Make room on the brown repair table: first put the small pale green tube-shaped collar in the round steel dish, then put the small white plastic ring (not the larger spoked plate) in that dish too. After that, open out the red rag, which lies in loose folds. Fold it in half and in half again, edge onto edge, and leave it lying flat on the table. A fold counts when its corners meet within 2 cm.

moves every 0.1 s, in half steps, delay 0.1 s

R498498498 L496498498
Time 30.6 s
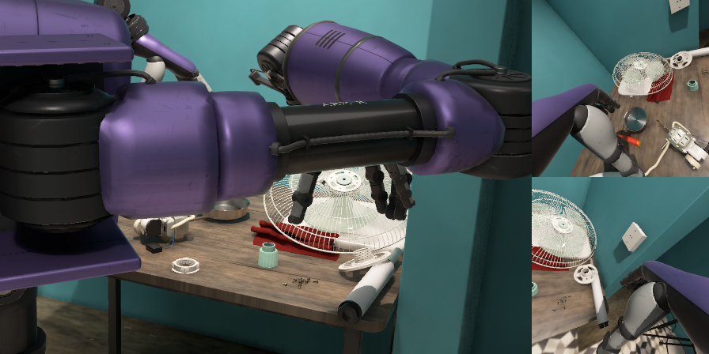C516 R545607578500600500591500540168t526482716i537682718m507683719r478684713l451681680e567536455 L445596708500600500409500459168t526518716i537318718m507317719r478316713l451319680e332607671

R496494500 L498494498
R498486500e498482496 L498486500e507476513
R498474498e497458494 L498474500e509466511
R496460498e497446494 L498462498e509454509
R496452498e495442493 L496454498e507446511
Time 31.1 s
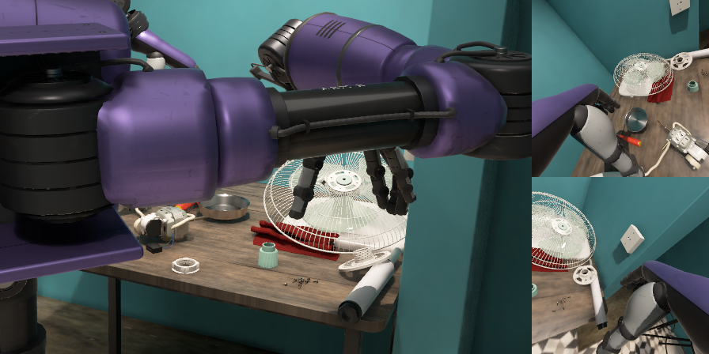C516 R545604578500600500591500540168t526482716i537682718m507683719r478684713l451681680e567531455 L445592709500600500409500459168t526518716i537318718m507317719r478316713l451319680e333604671

R498448500e495440493 L496448498e507442515
R498448500e494446495 L498448498e508442517
R498452498e496454496 L498452498e507444513
R498456498e496458496 L498456498e505446511
R496458500e496460496 L498458500e505446509
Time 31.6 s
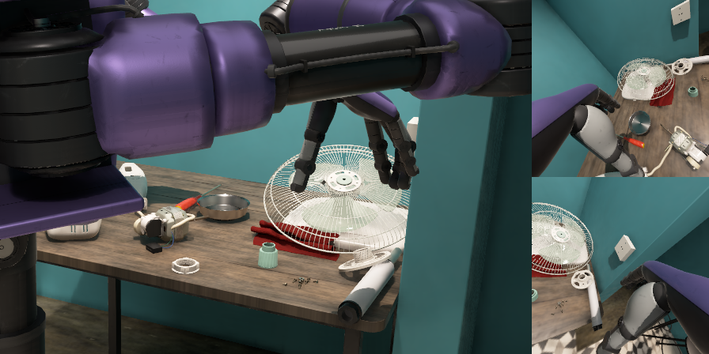C516 R545590578500600500591500540168t526482716i537682718m507683719r478684713l451681680e565512454 L445579708500600500409500459168t526518716i537318718m507317719r478316713l451319680e334593672

R496456500e498458496 L498456500e505446509
R496452500e496456496 L498452498e505442511
R498452498e498456496 L498452498e505442511
R498454498e498458496 L498454498e505444511
R498456500e498462496 L498456498e505444511
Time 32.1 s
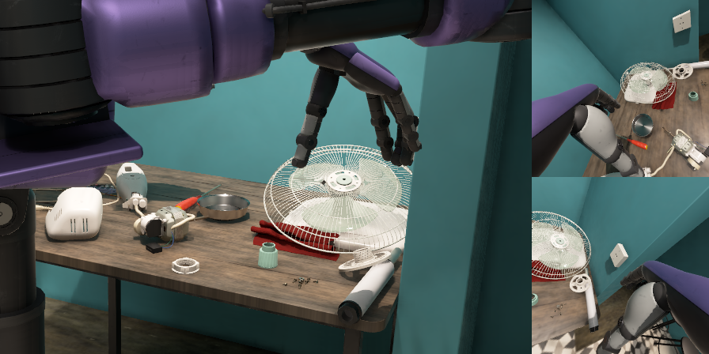C516 R545578578500600500591500540168t526482716i537682718m507683719r478684713l451681680e564497453 L445567708500600500409500459168t526518716i537318718m507317719r478316713l451319680e334581671

R496458500e498464498 L498458498e505446511
R496458498e498464498 L496458498e505446511
R496456498e498462498 L496458498e505446511
R498456500e498464498 L498458500e505446511
R498460500e500466498 L498460500e507446511
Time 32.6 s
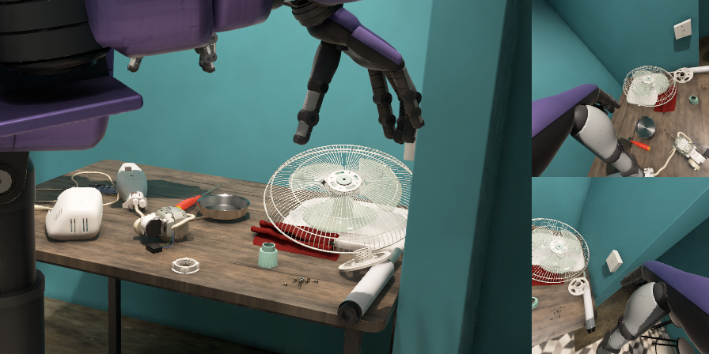C516 R545567578500600500591500540168t526481716i537682718m507683719r478684713l451681680e563483453 L445556708500600500409500459168t526518716i537318718m507317719r478316713l451319680e334570671

R496460498e500464498 L498458498e507446511
R496462498e500462498 L498460498e507446509
R496466498e500466500 L498466498e506450505
R496478500e500480500 L496478498e505464507
Re500496502
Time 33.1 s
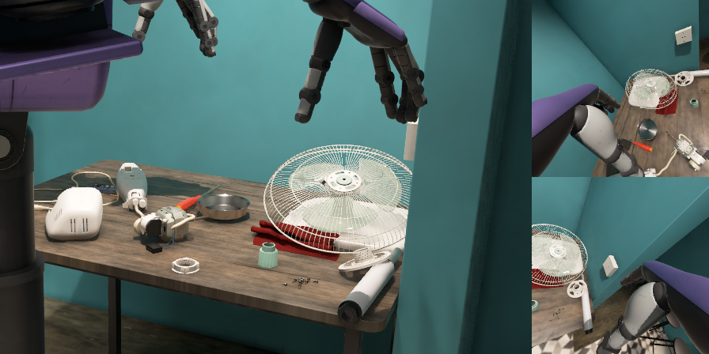C516 R545557578500600500591500540168t526481716i537682718m507683719r478684713l451681680e562470453 L445546708500600500409500459168t526518716i537318718m507317719r478316713l451319680e335560670

hold
hold
L498494498
hold
hold
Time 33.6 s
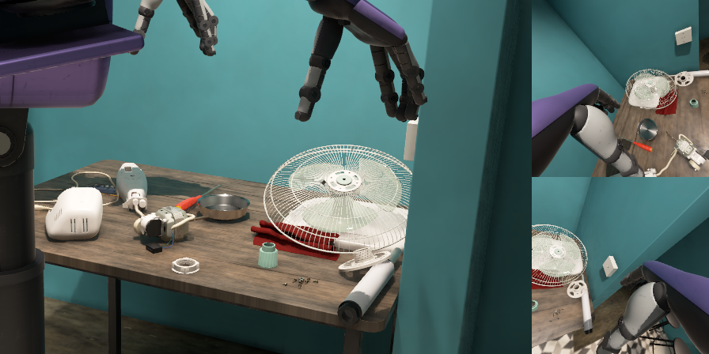C516 R545557578500600500591500540168t526481716i537682718m507683719r478684713l451681680e561468453 L445546708500600500409500459168t526518716i537318718m507317719r478316713l451319680e335559670

Li499500500m500509500r500502500
Li495500500m500550492r500531501l501510505
Li492500499m502592456r501583481l505554510
Li491500499m503589426r504607430l512603480
Lm502551424r504574411l511599430
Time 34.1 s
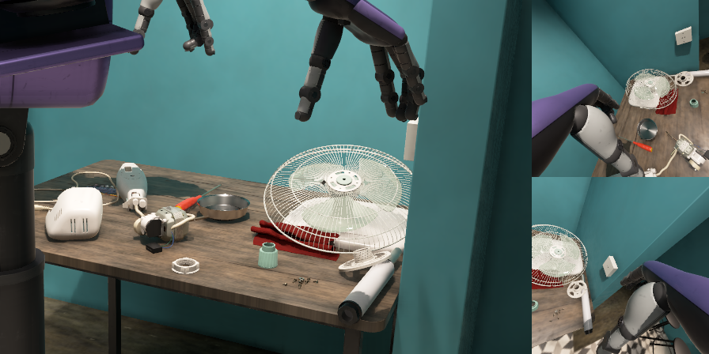C516 R545557578500600500591500540168t526481716i537682718m507683719r478684713l451681680e561468453 L445546708499600500409499459137t526519716i531318718m509393693r478378705l454355691e335559670

Lm502516455r503528428l505553423
Ll501508451
Lm501501495l501499486
Lr500500496l501500496
R499504494500498500500 L503502494t500492501i500515502l502499493e497478512
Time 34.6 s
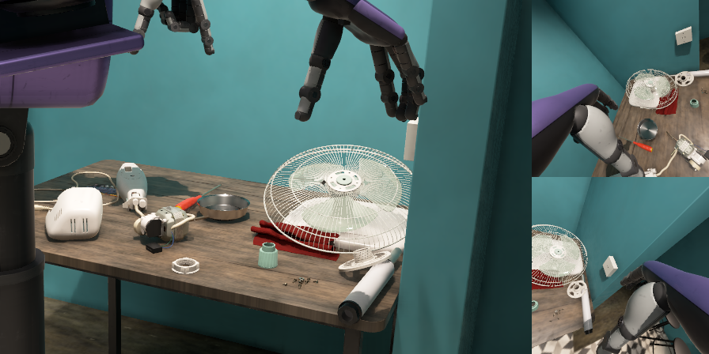C516 R545557578500600500591500540168t526481716i537682718m507683719r478684713l451681680e561468453 L445546708500600500409500459122t526519716i526318717m511424631r482430618l462433611e335559670

R503514486500492500500 L510512485t500488501i500519502e481468512
R508530475500484500500 L521528470500498500500t500488501i500516501l501499496e477474508
R516548461502476500500 L535546455500494498500t500487500i500512500e492492501
R519560452502470500500 L545558446500494498500t500487500i500512500e504506498
R523568446502468502500 L550564441500494498500t500487500i500513500e512510499
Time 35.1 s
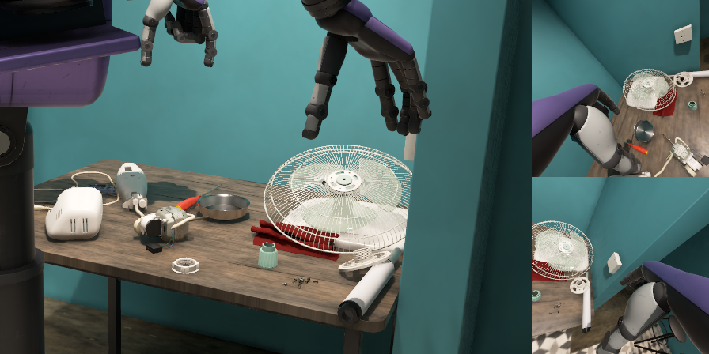C516 R548566572501600499584499554168t526481716i537682718m507683719r478684713l451681680e565471445 L451554702499600500410499457093t527501718i526341719m511424630r482430615l463431605e330557669

R521570446502468502500 L550564439t500487500i500512500
R521570446502468502500 L550564439500496496500t500487500i500512500
R521570446502468502500 L550566439500494496500t500488500i500512500
R524568444502468502500 L550566439501494494500t500489500i500512500
R524570444502468502500 L550566437501496494500t500489500i500505500
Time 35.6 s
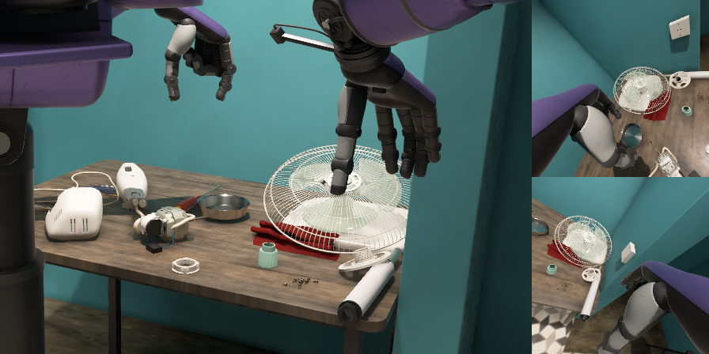C516 R554585558501600499562500579168t526481716i537682718m507683719r478684713l451681680e571483420 L466572686497600500413498451063t526482718i526361719m511424630r482430615l463431605e332561668

R523570446502468502500 L550564437499496494500t500490500i500505500
R523570446502470500500 L550564439499496494500t500499500i500501500
R525568446504470500500e496528437 L550566439499496494500t500497500i500508500m500500498r500500499l500500498e554546485
R524570444502470502500 L550566439499496494500i500502500m499500500r500500501l500500499e560554478
R524568444502470502500 L552564439499496494500t500495500
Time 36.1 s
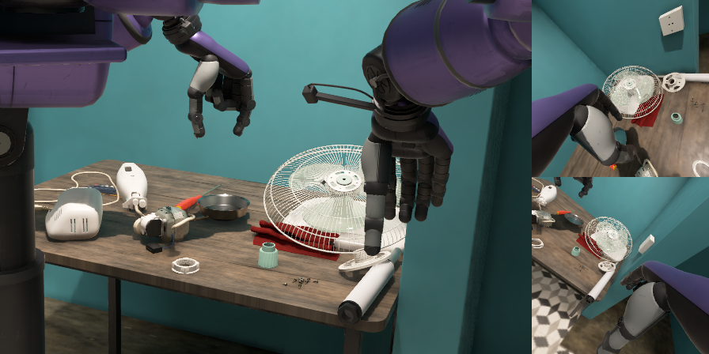C516 R561605544501600499532500595168t526481716i537682718m507683719r478684713l451681680e572491399 L481591670497600500416498446050t526473718i526370719m511424629r482430615l463431604e340567667

R523568448502470500500 L552564439501496494500t500499500i500499500m500500501r500500501l501500501
R521566450502470500500 L552566437501496494500t500492499i500509499m500500497r500499497l501500498
R520552456502478500500 L550566437499496494500t500498500i499500500m500500501r500500499l501500500
R515534469500486500500 L550566439498496496500i500498500m500500501
R506520482498494500500 L552566439498496496500r500500501
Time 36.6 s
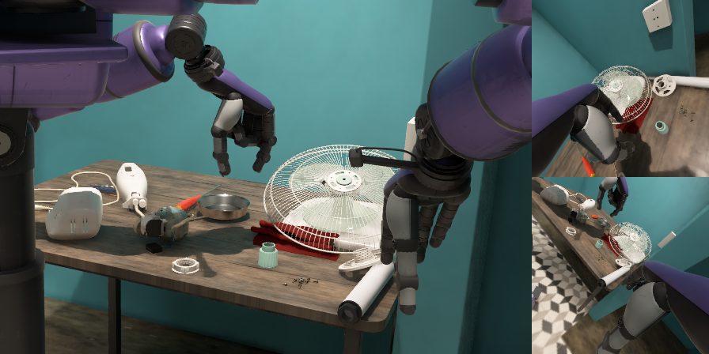C516 R566622532500600501504499600168t526481716i537682718m507683719r478684713l451681680e570492390 L495609654498600500419499442042t526466717i526372719m511424629r483430615l463431603e355581659

R501508494498498500500 L552566439498496496500r500500501l500500501
L550564443501496494500
L545564446501496494500
L535562455
L521560472498498496500
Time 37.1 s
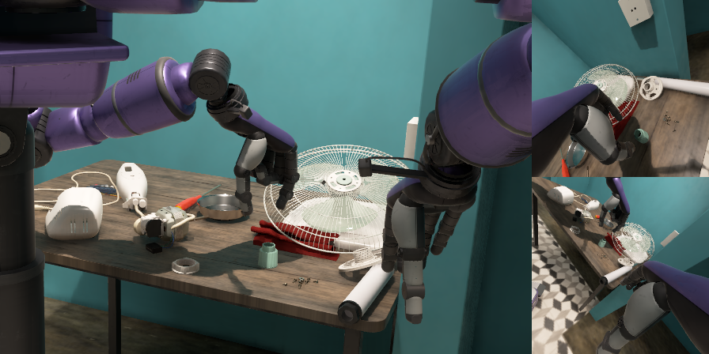C516 R567624530500600500502500600168t526481716i537682718m507683719r478684713l451681680e570491390 L509628639498600500422499438045t526467718i527369719m511424630r483430616l462432604e368594645

L509548487
L501534494
R494498497 L496518500500500496500
L496506500
hold
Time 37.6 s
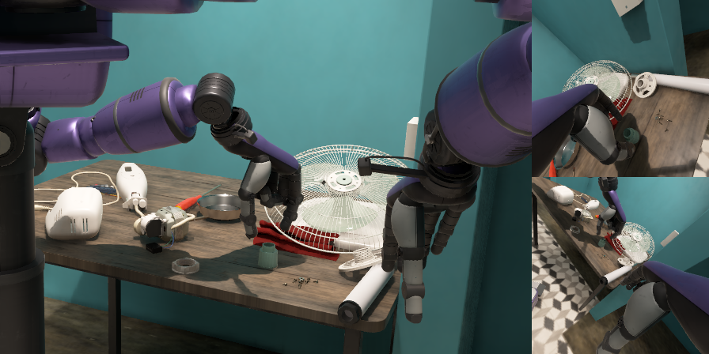C516 R567624530500600500502500600168t526481716i537682718m507683719r478684713l451681680e570491390 L511638636499600500422499438045t526467718i527369719m511424630r483430616l462432604e367598640

hold
hold
hold
hold
R492498497
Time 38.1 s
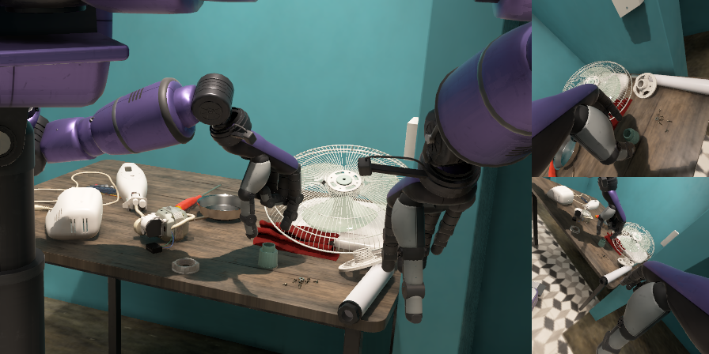C516 R567624530500600500502500600168t526481716i537682718m507683719r478684713l451681680e570491390 L511638636500600500422500438045t526467718i527369719m511424630r483430616l462432604e367598640

R490498497 L496496500
hold
hold
hold
L498508500
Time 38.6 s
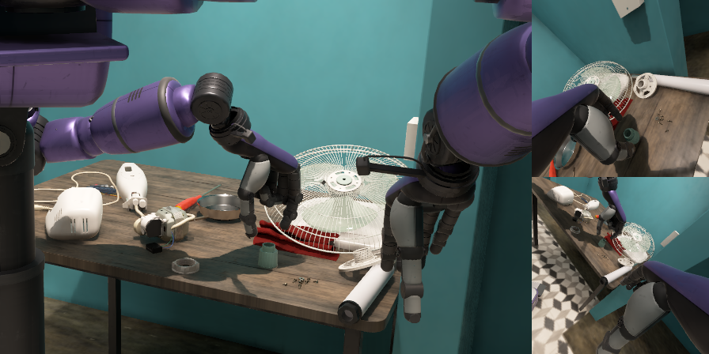C516 R567624530500600500502500600168t526481716i537682718m507683719r478684713l451681680e570491390 L511637636500600500422500438045t526467718i527369719m511424630r483430616l462432604e366598640

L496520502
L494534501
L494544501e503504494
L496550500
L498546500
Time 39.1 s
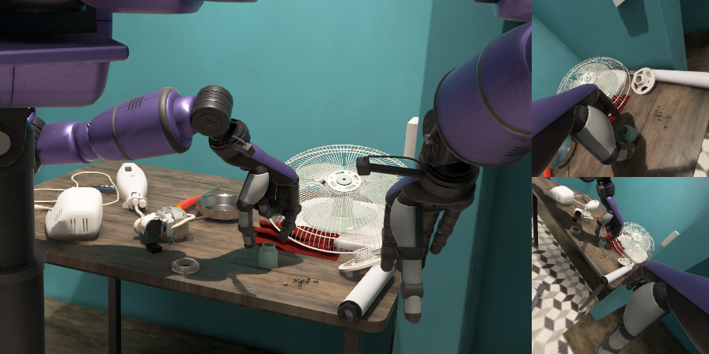C516 R567624530500600500502500600168t526481716i537682718m507683719r478684713l451681680e570491390 L510646637499600500422499438045t526467718i527369719m511424630r483430616l462432604e364598639

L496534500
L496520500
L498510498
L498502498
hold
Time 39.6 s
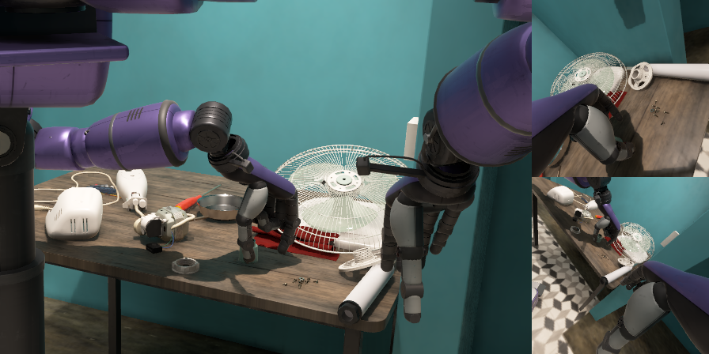C516 R567624530500600500502500600168t526481716i537682718m507683719r478684713l451681680e570491390 L510653637500600500422500438045t526467718i527369719m511424630r483430616l462432604e362599637

hold
L490500499
L482500500
L470498503
L461498506
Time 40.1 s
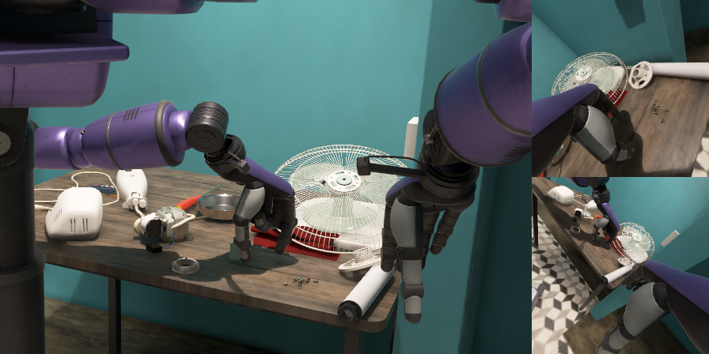C516 R567624530500600500502500600168t526481716i537682718m507683719r478684713l451681680e570491390 L508653637500600500422500438045t526467718i527369719m511424630r483430616l462432604e360599637

L459500510
L460500518
L463498525
L467500525e494484522
L476500522
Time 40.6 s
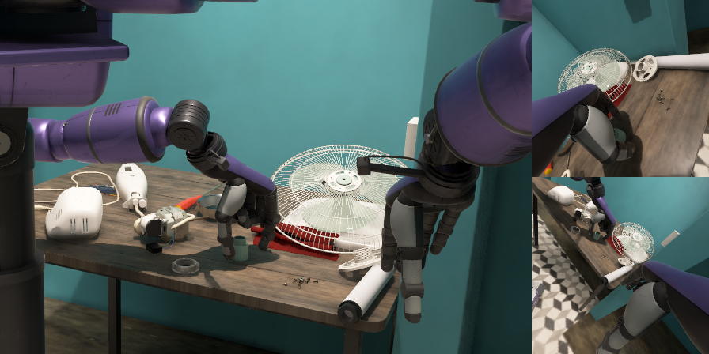C516 R567624530500600500502500600168t526481716i537682718m507683719r478684713l451681680e570491390 L498653642501600500422501438045t526467718i527369719m511424630r483430616l462432604e348595640

L483500512
hold
L498498502
hold
L498498500
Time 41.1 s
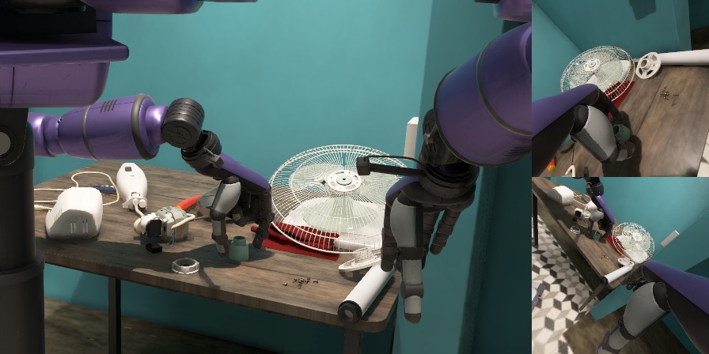C516 R567624530500600500502500600168t526481716i537682718m507683719r478684713l451681680e570491390 L495653644500600500422500438045t526467718i527369719m511424630r483430616l462432604e345592642

Lt500492500i500504500
L496498500
L494500501i500504500
L489500505i500504500
L487498507i499504500
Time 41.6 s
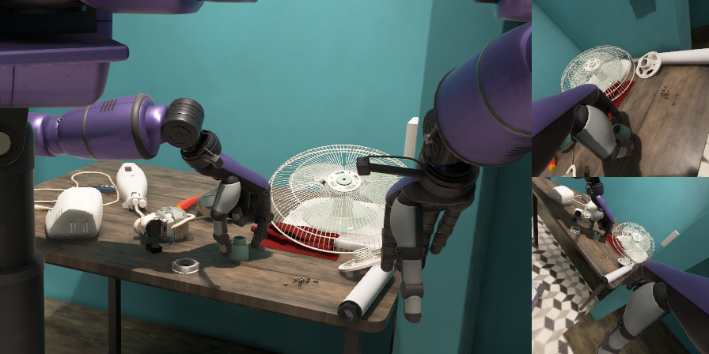C516 R567624530500600500502500600168t526481716i537682718m507683719r478684713l451681680e570491390 L495653645500600500422500438036t527460718i527372719m511424630r483430616l462432604e345592642

L487498505t500499500i499500500
L490500503t500496500i500503500m500500499r500500498l501500499
Lt499500500i500503500m500500501r500499500l501500500
L498498500t500501500m500500501
Lm500500501r500500501
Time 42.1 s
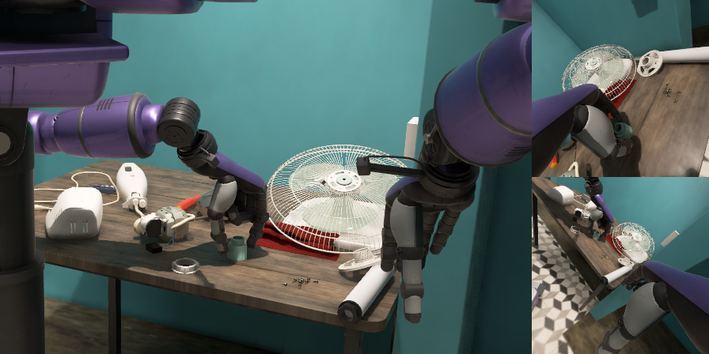C516 R567624530500600500502500600168t526481716i537682718m507683719r478684713l451681680e570491390 L493653646500600500422500438032t526458718i527376720m511424630r483430615l463432604e342590643

Lt500490500i499508500
Lt500487500i500512500
Li500512500
Lt500498499i500504499m500500499r500500499
Lt501495498i501507498m500500495r500499495l500499496
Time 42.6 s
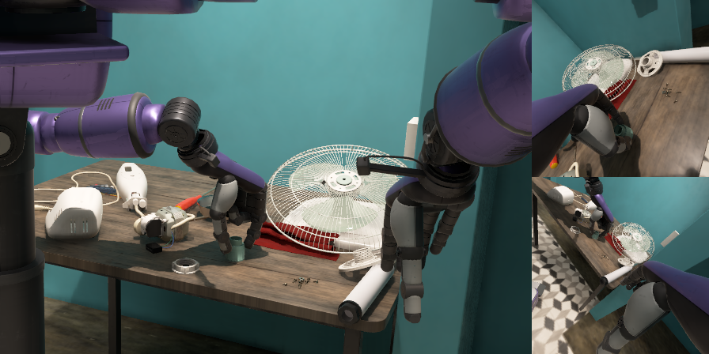C516 R567624530500600500502500600168t526481716i537682718m507683719r478684713l451681680e570491390 L493653646500600500422500438019t526450718i527384720m511424630r483430616l463432604e342591643

Lt501489496i501512496m500501494r500500495l501499495
L498492500t501487497i501511497m500501494r500500495
L498478498t501487497i501512497m500500494r500500495l501499496
L498456500m500500494r500499495l501499496
L496436500m500500495r500499495l501499496
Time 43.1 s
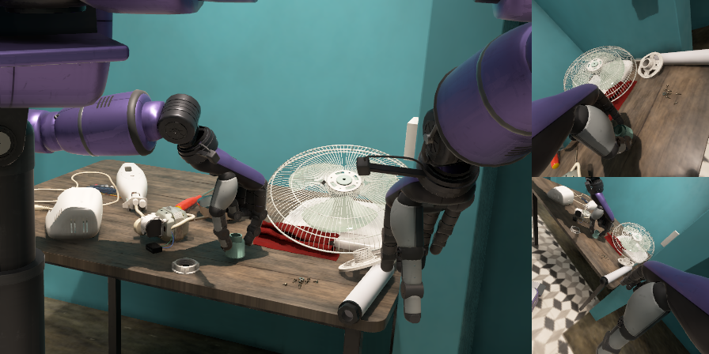C516 R567624530500600500502500600168t526481716i537682718m507683719r478684713l451681680e570491390 L493650645501600500422500438018t527450717i527386719m511424622r483430609l463430598e342590643

L495424506500498502500m500500495r499499495l500499496
L490424517500494502500m500500495r499499495l500499496e544492526
L482436536500486502500m500500495r499499495l500499496e536492524
L474452562500476502500m500499495r500499496l500499496e529496515
L464468579498470504500r500498497l500499497e525500510
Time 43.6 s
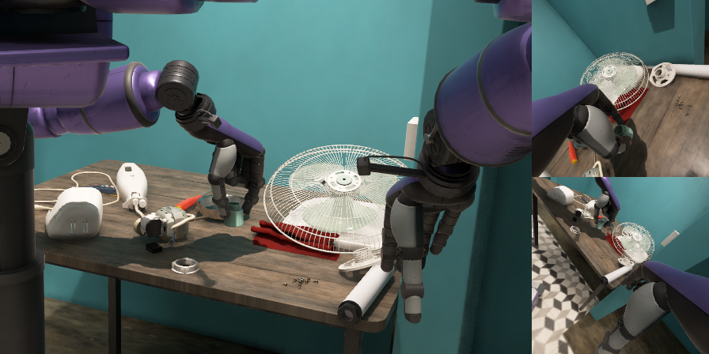C516 R567624530500600500502500600168t526481716i537682718m507683719r478684713l451681680e570491390 L491631651502600500427501432018t527450717i527386719m512424613r483428601l462428591e344587648

L459474588500466504500m500498497l500499498e525502508
L459476592502464504500m500498498r499497498e529504507
L459474592502462504500e533504507
L461480593502466504500e535502511
L464486597504472504500e530496517
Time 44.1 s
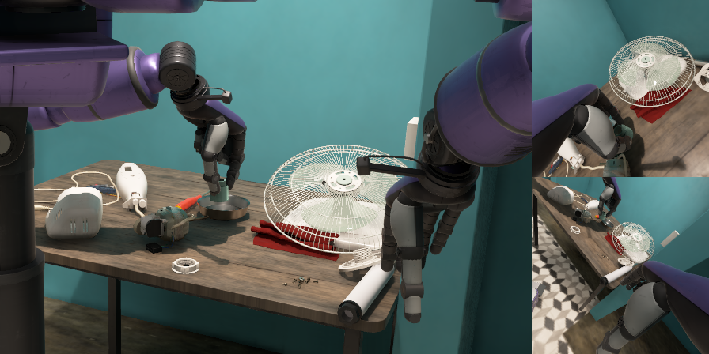C516 R567624530500600500502500600168t526481716i537682718m507683719r478684713l451681680e570491390 L480624675502600498453499412020t527450717i526386719m512421609r482426598l461427589e342585650

L468496601506480505500e524490520
L474504606504490502500e516484524
L477512608504496502500e512482525
L479514611e510480525
L480514607e510482521
